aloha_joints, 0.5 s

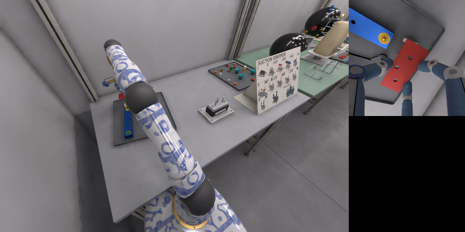R joints -13 44 -21 46 14 84 12, 669 42 98, 12 0 -99, 96 -24 12, 45, tips 0 -35 147, 23 16 145, -24 15 145. Torso joints 410. Base. Head -30 47. Camera 9 111 554, 59 -34 -73, -50 -87 0
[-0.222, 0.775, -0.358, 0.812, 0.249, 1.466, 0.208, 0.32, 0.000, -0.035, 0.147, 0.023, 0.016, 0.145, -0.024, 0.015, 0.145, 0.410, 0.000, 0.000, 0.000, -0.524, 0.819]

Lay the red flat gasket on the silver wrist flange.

[-0.214, 0.666, -0.426, 0.948, 0.269, 1.483, 0.456, 0.21, 0.000, -0.025, 0.143, 0.019, 0.010, 0.143, -0.020, 0.009, 0.143, 0.410, 0.000, 0.000, 0.000, -0.524, 0.819]
